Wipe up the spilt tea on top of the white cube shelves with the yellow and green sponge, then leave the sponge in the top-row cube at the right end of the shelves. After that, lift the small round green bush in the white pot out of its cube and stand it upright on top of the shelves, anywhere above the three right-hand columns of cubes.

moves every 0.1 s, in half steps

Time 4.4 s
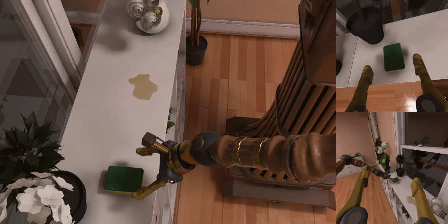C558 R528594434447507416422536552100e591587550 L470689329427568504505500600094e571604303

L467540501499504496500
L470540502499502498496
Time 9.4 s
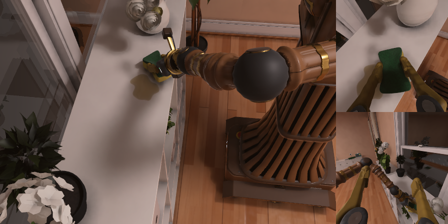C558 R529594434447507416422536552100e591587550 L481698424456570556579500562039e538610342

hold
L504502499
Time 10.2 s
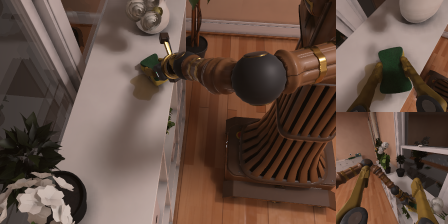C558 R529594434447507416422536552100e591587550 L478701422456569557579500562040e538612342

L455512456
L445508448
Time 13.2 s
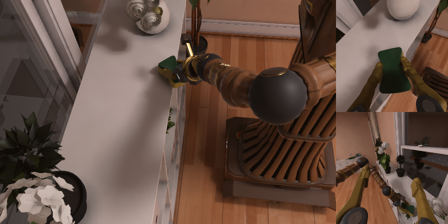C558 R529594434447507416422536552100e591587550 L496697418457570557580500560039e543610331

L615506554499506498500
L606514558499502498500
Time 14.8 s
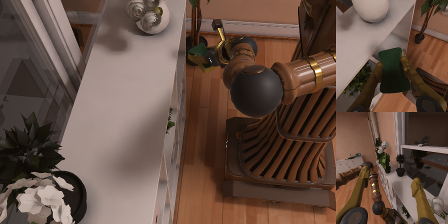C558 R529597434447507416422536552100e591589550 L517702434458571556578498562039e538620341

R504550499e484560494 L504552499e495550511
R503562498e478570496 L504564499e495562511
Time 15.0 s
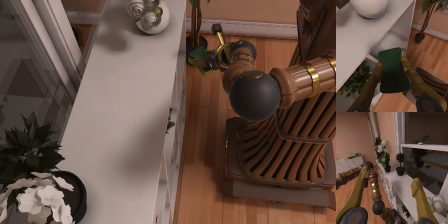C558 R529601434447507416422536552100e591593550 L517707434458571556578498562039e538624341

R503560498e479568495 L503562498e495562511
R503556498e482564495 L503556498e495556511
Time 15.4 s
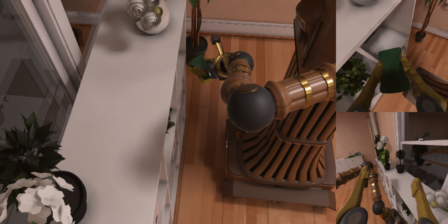C558 R529612434447507416422536552100e590604550 L517717434458571556578498562039e537634341

R504550499e487560495 L503552501e495552511
R503552498e484562494 L503554501e495554511
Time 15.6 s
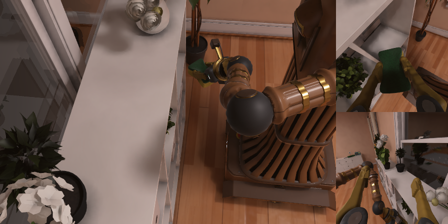C558 R529616434447507416422536552100e590609550 L517722434458571556578498562039e537639341

R503550498e485560493 L504552499e495552511
R503552498e484562494 L504554499e497554509
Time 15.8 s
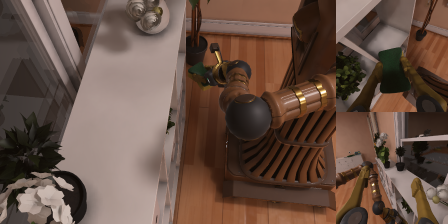C558 R529621434447507416422536552100e590613550 L517727434458571556578498562039e537643341

R504548499e487558495 L504550499e497552509
R504548499e487556495 L503548501e497550509
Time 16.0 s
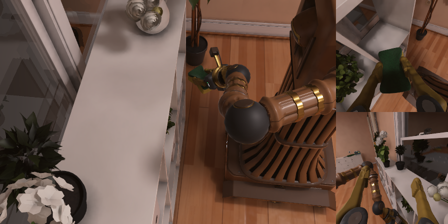C558 R528626434447507416422536552100e590618550 L517731434458571556578498562039e537648341

R504546499e487556495 L504548499e497548509
R504546499e487556495 L503548498e497548509
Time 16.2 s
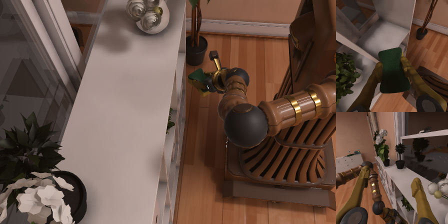C558 R529630434447507416422536552100e590622550 L517736434458571556578498562039e537652341

R503542498e488552494 L503544498e497544509
R503532498e493542490 L503534501e498536508
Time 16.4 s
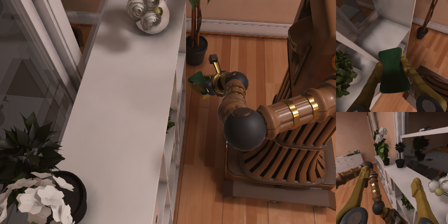C558 R529634434447507416422536552100e590626550 L517739434458571556578498562039e537656341

R503518498 L504520499e497520509
R504506499 Le497510507
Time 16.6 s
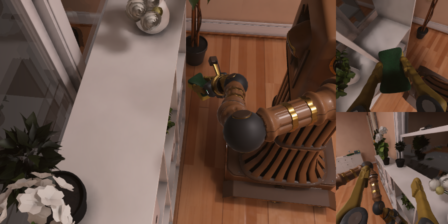C558 R528635434447507416422536552100e590629549 L517741434458571556578498562039e538659341

hold
hold
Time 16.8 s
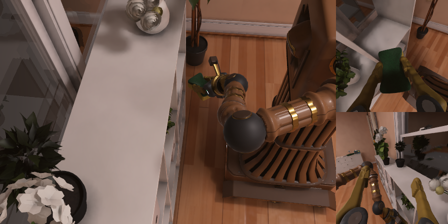C558 R529635434447507416422536552100e591629549 L517741434458571556578498562039e538659341

hold
L500512524498500501500
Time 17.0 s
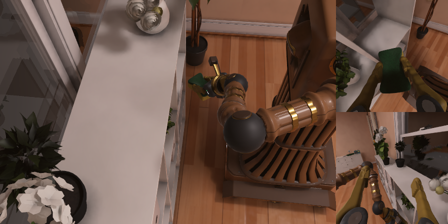C558 R529635434447507416422536552100e591629550 L517741434458571556578498562039e538659341

L495524549497502502500
L490542580496504501500
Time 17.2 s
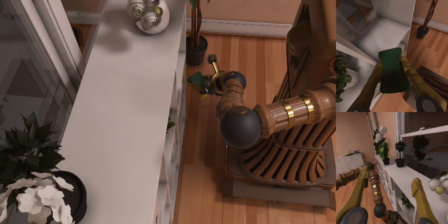C558 R529635434447507416422536552100e591629550 L517744439458572556579499562039e536660345

L483552599494504502500
L474558610
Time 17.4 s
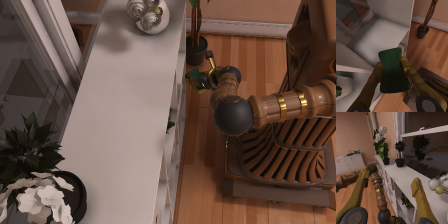C558 R529635434447507416422536552100e591629550 L514749448458572555580500561039e534663354

L462560611495500503500
L445562604498494504500
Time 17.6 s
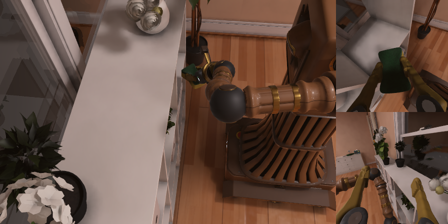C558 R529635434447507416422536552100e591629550 L511754458458573554579502561039e532667365

L429560590501488504500
L409556563506478505500
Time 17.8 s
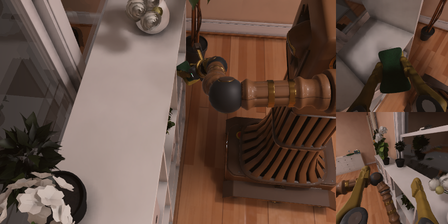C558 R529635434447507416422536552100e591629550 L504760466455572552577502564039e532672375

L394548537509472506500
L394546515509472506500
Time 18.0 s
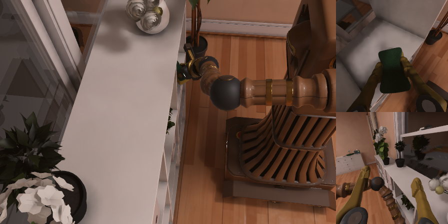C558 R529635434447507416422536552100e591629550 L494764469449570550571502570039e534678380

L402542507509474506500
L425542503506480505500
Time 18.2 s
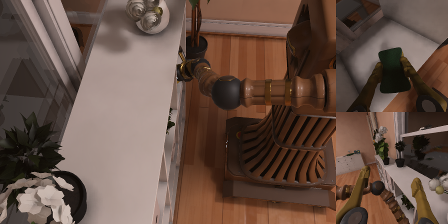C558 R529635434447507416422536552100e591629550 L486768470445568548566501575039e535683384

L444540500505484504500
L464538501
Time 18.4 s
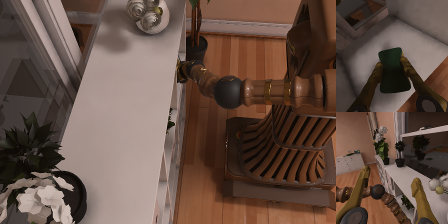C558 R529635434447507416422536552100e591629550 L481772470442567546562500578039e537688387

L477532501501494502500
L490522500
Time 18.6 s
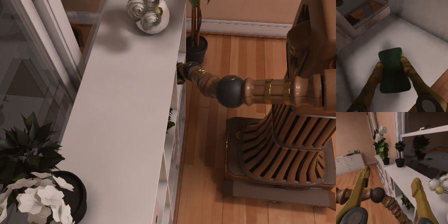C558 R529635434447507416422536552100e591629550 L478775471441567546561500579039e539691390

hold
hold
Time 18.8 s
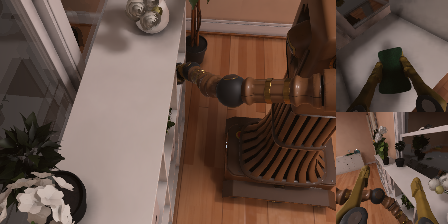C558 R529635434447507416422536552100e591629550 L478775471441567546561500579039e540692391

hold
hold
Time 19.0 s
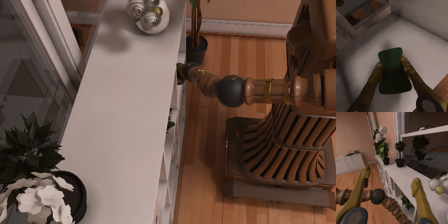C558 R529635434447507416422536552100e591629550 L478775471441567546561500579039e540692391

L508502494500500500539
hold
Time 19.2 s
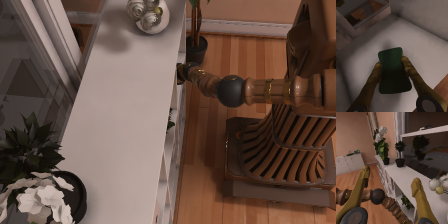C558 R529635434447507416422536552100e591629550 L478775471441566546561500579051e540692391

hold
L507502493
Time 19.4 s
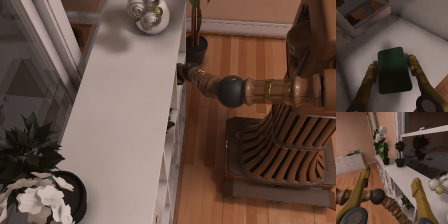C558 R529635434447507416422536552100e591629550 L478775471441566546561500579078e540692391

hold
hold
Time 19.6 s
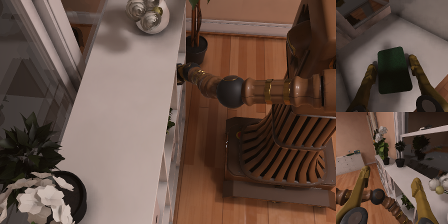C558 R529635434447507416422536552100e591629550 L478775471441566546561500579079e540693391

hold
hold
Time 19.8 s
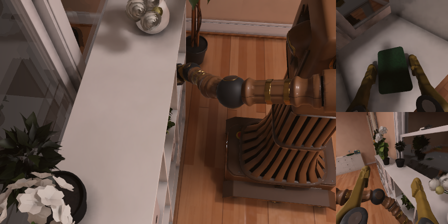C558 R529635434447507416422536552100e591629550 L478775471441566546561500579079e540693391

L512496492
L526478482
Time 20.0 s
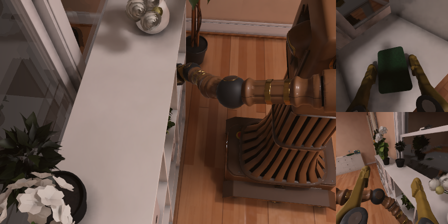C558 R529635434447507416422536552100e591629550 L478775471441566546561500579079e540692391

L540458470
L549444461
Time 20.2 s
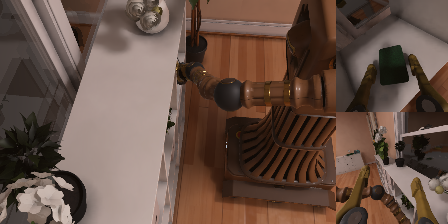C558 R529635434447507416422536552100e591629550 L480772469441566546561500579079e538690387

L549444461e478456457
L535460473
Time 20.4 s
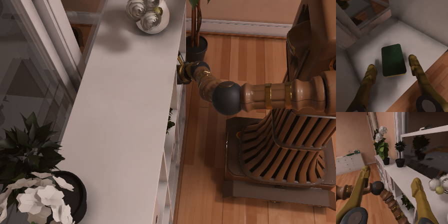C558 R529635434447507416422536552100e591629550 L485766465441566546561500579079e536685381

L521480485
hold
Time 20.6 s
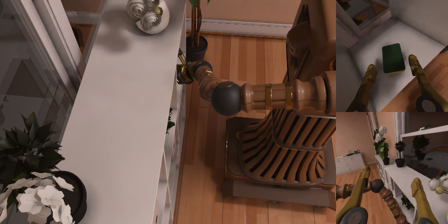C558 R529635434447507416422536552100e591629550 L486765465441566546561500579079e535683379

hold
hold
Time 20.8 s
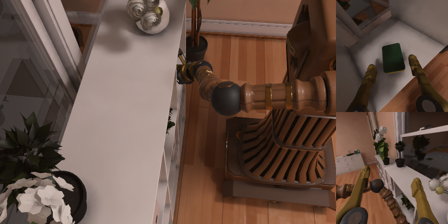C558 R529635434447507416422536552100e591629550 L486765464441567546561500579079e534683379

L532508497502502503504
L564516495506506508512
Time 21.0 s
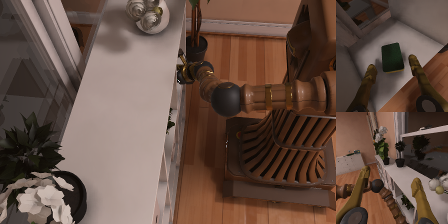C558 R529635434447507416422536552100e591629550 L489765464441566547562500579083e535683378

L597528486510508510500
L613530473513508515511
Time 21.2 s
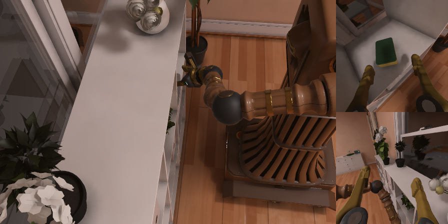C558 R529635434447507416422536552100e591629550 L497768463440562550564500577094e535688375

L615532452516504516500
L606530432518498519500
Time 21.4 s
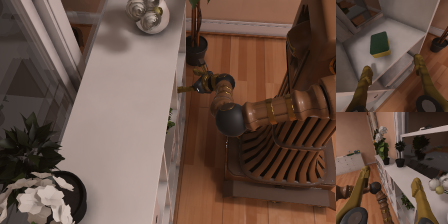C558 R529635434447507416422536552100e591629550 L507771459438557553565499576100e538694369

L579526404519490521500
L550520385519482521500
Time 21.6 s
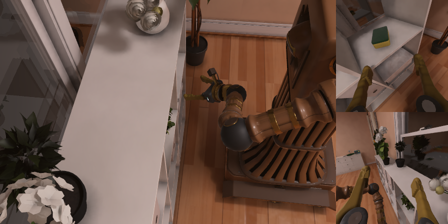C558 R529635434447507416422536552100e591629550 L514773450433550554562499578100e541701361

L515510370517476517500
L489504364514472517500
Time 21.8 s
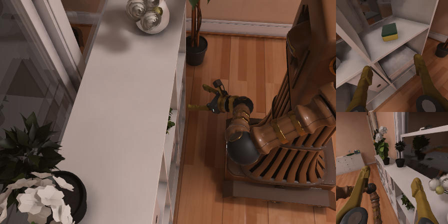C558 R529635434447507416422536552100e591629550 L515774442428546552558498582100e545705352

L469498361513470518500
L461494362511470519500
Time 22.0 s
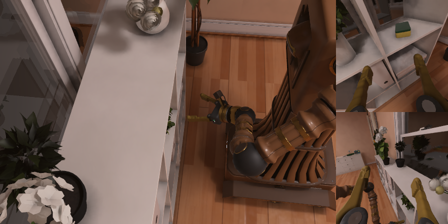C558 R529635434447507416422536552100e591629550 L511774427420539546549497587100e548706344

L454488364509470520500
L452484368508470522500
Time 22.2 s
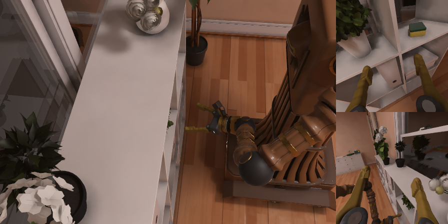C558 R529635434447507416422536552100e591629550 L507773416414533539541497591100e551706338

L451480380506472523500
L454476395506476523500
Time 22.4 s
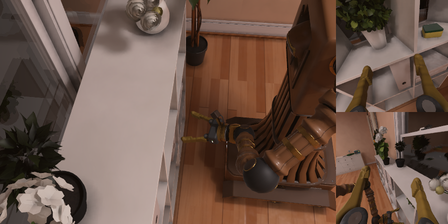C558 R529635434447507416422536552100e591629550 L503771405409526533533498594100e554705333

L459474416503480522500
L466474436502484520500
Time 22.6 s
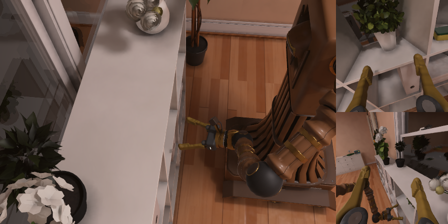C558 R529635434447507416422536552100e591629550 L499769398406520528528499596100e555705329

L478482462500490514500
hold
